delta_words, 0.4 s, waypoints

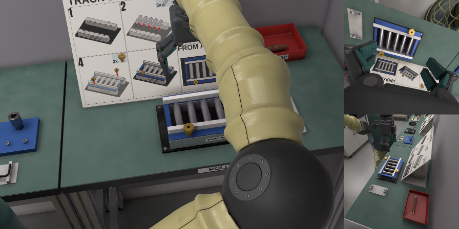R 2 637 714, 0 100 0, -99 0 -11, 112. Camera 1700, -5 74 67, 100 7 0

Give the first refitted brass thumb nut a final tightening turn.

R left 3 up 3 near 3 ccw 1 open 1
